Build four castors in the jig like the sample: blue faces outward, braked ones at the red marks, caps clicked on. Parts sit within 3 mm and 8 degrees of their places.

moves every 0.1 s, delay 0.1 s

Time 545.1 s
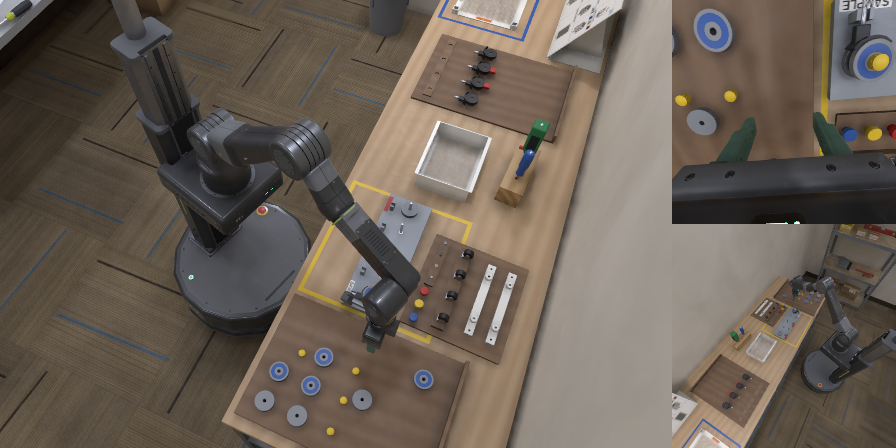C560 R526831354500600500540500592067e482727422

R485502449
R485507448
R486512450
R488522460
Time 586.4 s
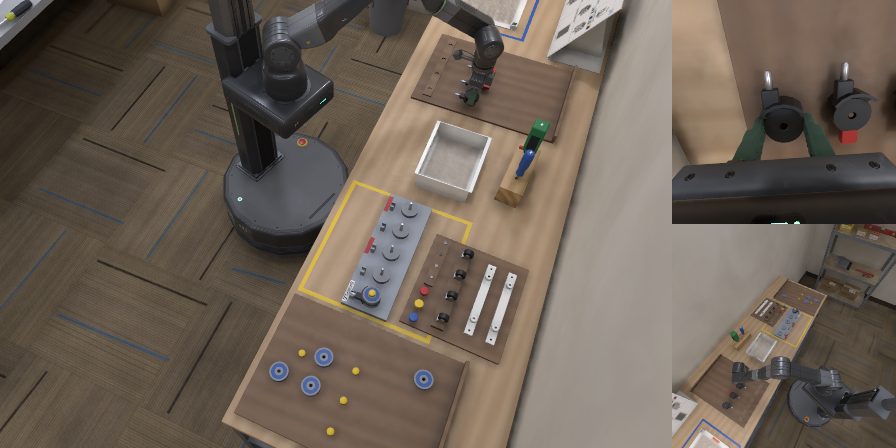C560 R618841573500600500540500592043e546724584

R488459480
R482464467
R478476457
R476488452500500501500
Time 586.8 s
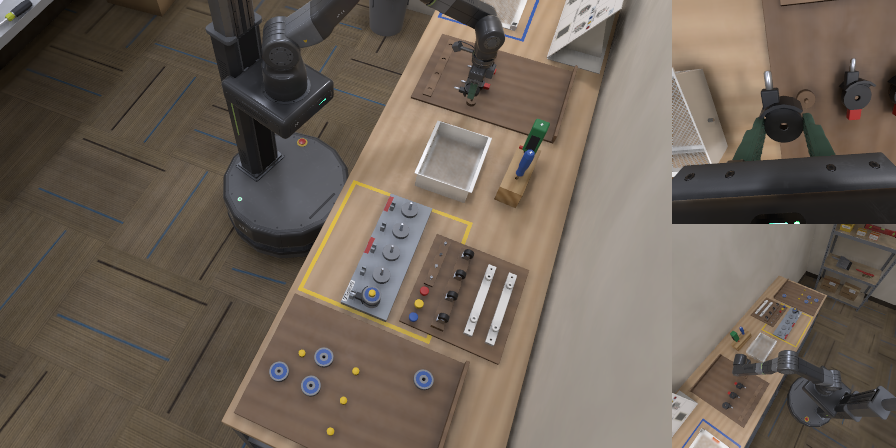C560 R612827560501600500540500592043e538714576

R474496451
R473498452
R473499453
R473499453
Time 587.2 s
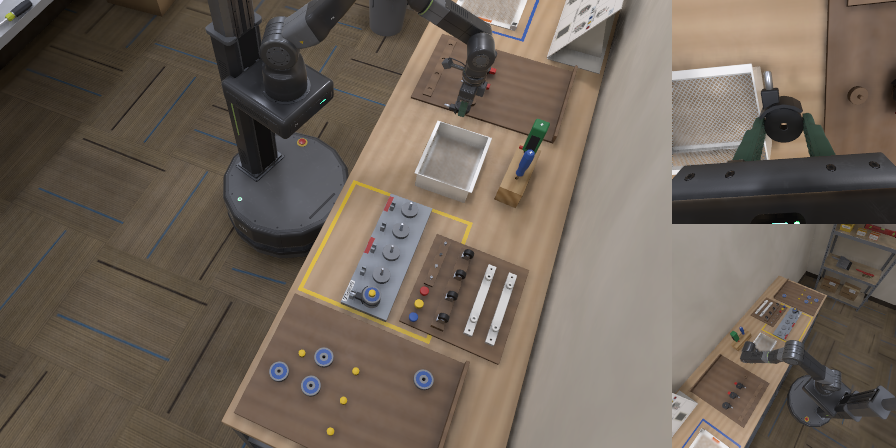C560 R601826539500600500540500592043e533710565

R473499453
R473498452
R473498451
R472498450
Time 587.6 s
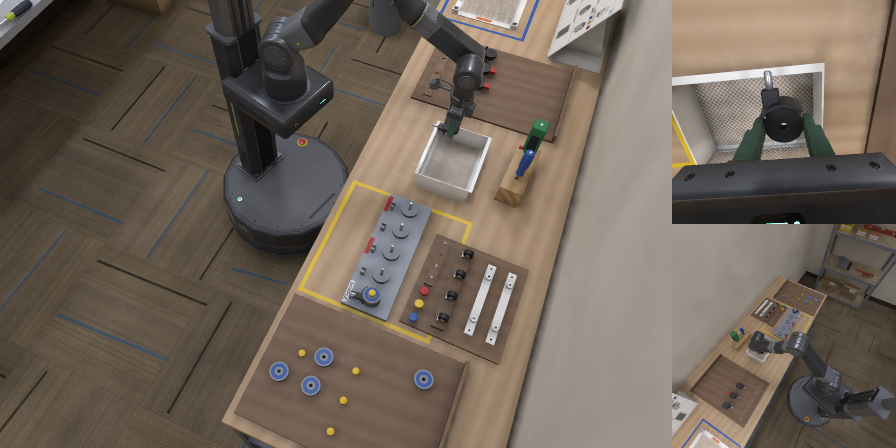C560 R589826517500600500540500592043e528708554

R472498450
R473496451
R474497452
R475498453
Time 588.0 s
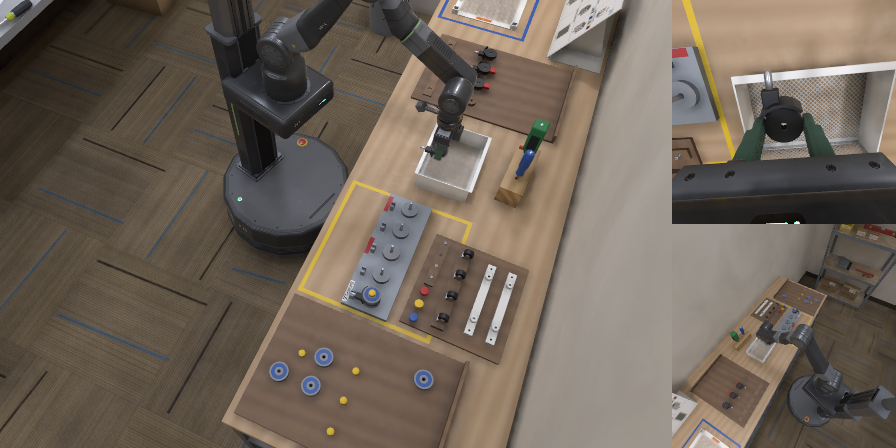C560 R578825495500600500540500592043e523708543

R475499454
R474498454
R474499454
R474501455
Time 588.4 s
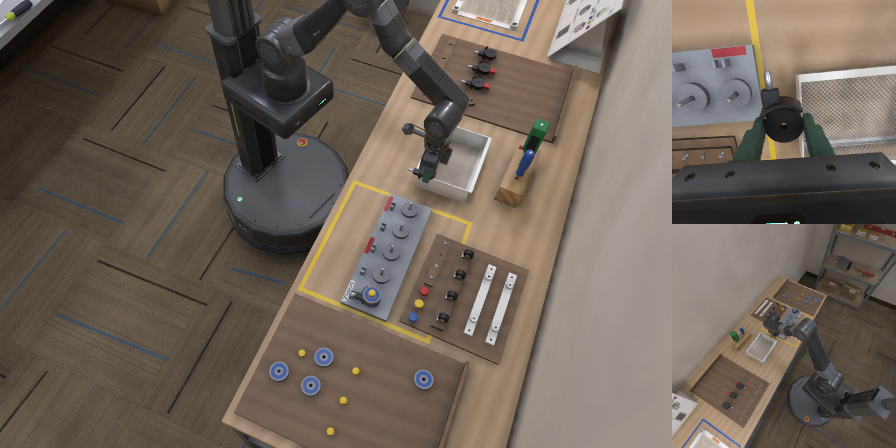C560 R567825475500600500540500592043e519711531

R475502454
R475502453
R475502454
R476501455
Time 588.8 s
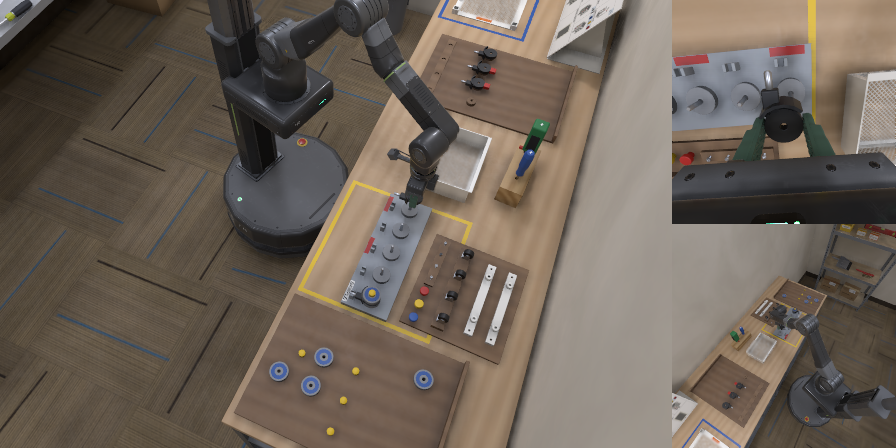C560 R556826454500600500540500592043e515716519

R476499454
R476499453
R476500452
R476501451
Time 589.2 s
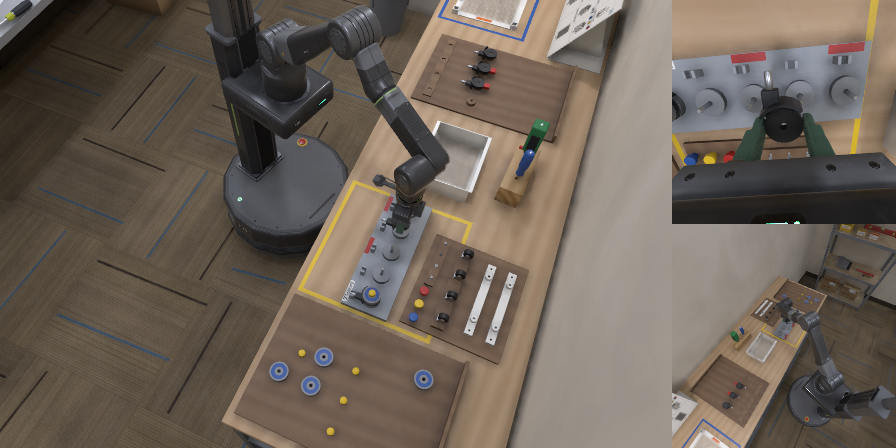C560 R546826433500600500540500592043e511724507

R476502451
R477505454
R481514464
R486521475
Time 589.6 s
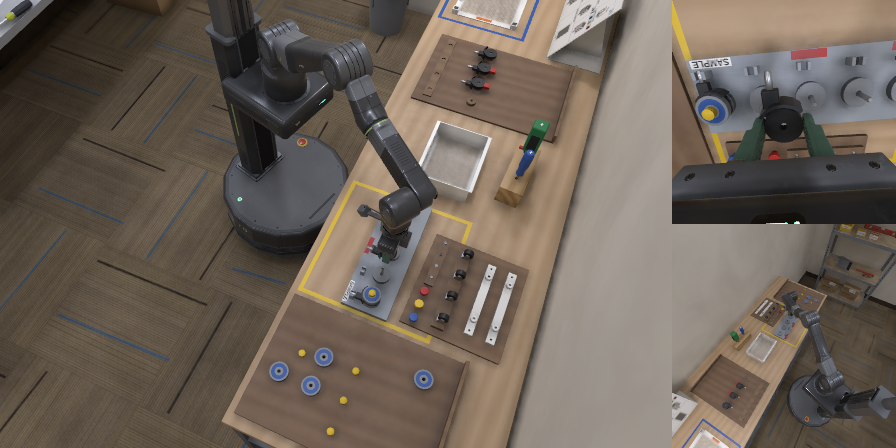C560 R536829413500600501540500592043e508738494

R493519488
R498512497
R500505501
R500501502
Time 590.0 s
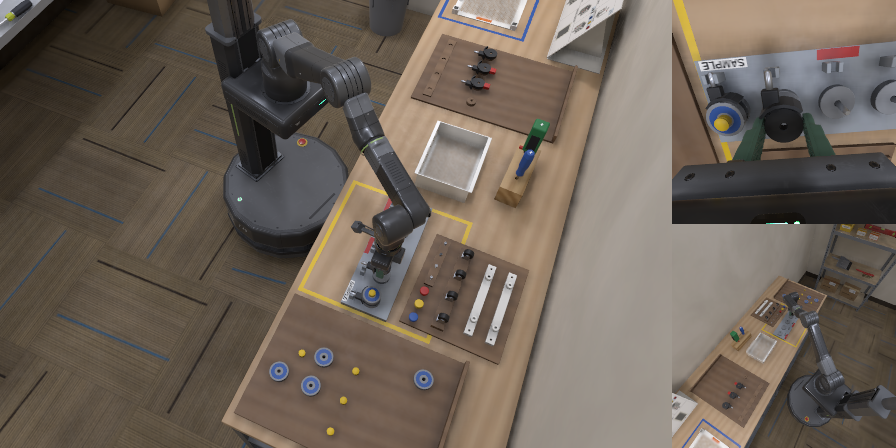C560 R535836409500600500540500592043e507743491

hold
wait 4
R501498502
hold
hold
